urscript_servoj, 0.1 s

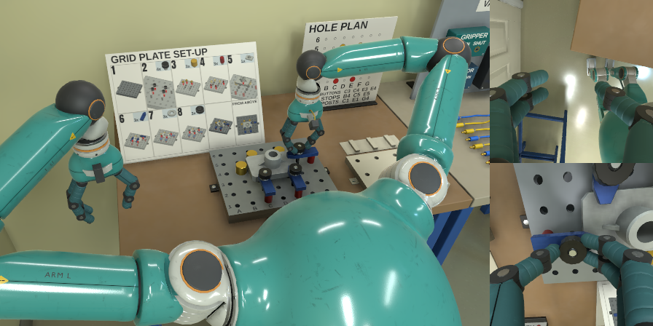R joints 147 84 -108 122 -66 80 167, 424 -226 91, -1 0 -100, 28 96 0, 23, tips 0 -21 145, 12 19 146, -12 20 146. L joints 137 104 -74 128 -56 105 -38, 340 299 187, 0 0 -100, -10 -99 0, 54, tips 0 36 145, 12 -34 146, -12 -35 146. Torso joints 379. Base. Camera -269 360 787, 65 -39 -65, -49 -87 3
servoj([2.5734, 1.4683, -1.8927, 2.1230, -1.1531, 1.3920, 2.9081]) # right
rq_move(209) # right
set_thumb([0.000, -0.021, 0.145]) # right
set_index([0.012, 0.019, 0.146]) # right
set_middle([-0.012, 0.020, 0.146]) # right
servoj([2.3872, 1.8184, -1.2936, 2.2310, -0.9717, 1.8254, -0.6549]) # left
rq_move(147) # left
set_thumb([0.000, 0.036, 0.145]) # left
set_index([0.012, -0.034, 0.146]) # left
set_middle([-0.012, -0.035, 0.146]) # left
set_torso([0.379])
set_base([0.000, 0.000, 0.0000])

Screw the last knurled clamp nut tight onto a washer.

servoj([2.5736, 1.4668, -1.8878, 2.1193, -1.1497, 1.3969, 2.8902]) # right
rq_move(234) # right
rq_move(146) # left
set_thumb([0.000, 0.037, 0.145]) # left
set_middle([-0.012, -0.036, 0.146]) # left
